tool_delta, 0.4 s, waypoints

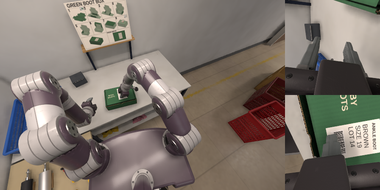R -172 739 457, -36 93 -1, -29 -10 95, 0. L -364 659 357, -23 58 78, 17 81 -56, 50. Base. Head -11 57. Camera 838, 0 84 54, 100 0 0

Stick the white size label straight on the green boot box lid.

R502500493500500501540 L500500500 B500500500
